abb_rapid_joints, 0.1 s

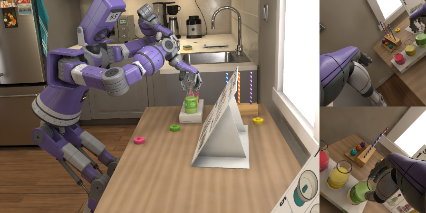R joints 117 31 -66 96 -122 84 -136, 614 -61 151, 1 0 -100, 96 26 1, 31, tips 15 22 124, 24 67 125, 6 68 125, -10 43 56. L joints 127 55 -43 125 84 -115 61, 434 210 296, 0 0 -100, -100 0 0, 96, tips 15 12 123, 21 -106 124, 4 -106 125, -13 -107 122. Torso joints 305. Base. Camera 953 -1632 548, -29 92 -28, 96 28 -6
T_ROB_R: MoveAbsJ [116.6,30.8,-65.6,96.0,-121.6,84.5,-136.2], vmax, fine, tool0;
T_ROB_R: g_MoveTo 31.1;
T_ROB_R: Set_thumb [14.6,21.5,124.3];
T_ROB_R: Set_index [23.8,67.1,125.3];
T_ROB_R: Set_middle [6.3,68.1,125.2];
T_ROB_R: Set_ring [-10.0,42.7,55.7];
T_ROB_L: MoveAbsJ [127.2,55.4,-42.6,125.1,84.3,-115.2,60.5], vmax, fine, tool0;
T_ROB_L: g_MoveTo 96.0;
T_ROB_L: Set_thumb [15.0,12.0,123.1];
T_ROB_L: Set_index [21.1,-105.7,124.2];
T_ROB_L: Set_middle [4.0,-106.2,125.3];
T_ROB_L: Set_ring [-12.5,-106.9,121.5];
Set_torso [305.0];
Set_base [0.0,0.0,0.0];

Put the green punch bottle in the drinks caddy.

T_ROB_R: MoveAbsJ [116.2,31.0,-65.8,96.2,-122.0,84.1,-136.0], vmax, fine, tool0;
T_ROB_R: g_MoveTo 16.3;
T_ROB_R: Set_thumb [16.8,47.9,116.4];
T_ROB_R: Set_index [21.9,54.7,121.8];
T_ROB_R: Set_middle [5.8,55.0,120.2];
T_ROB_R: Set_ring [-10.0,42.5,55.8];
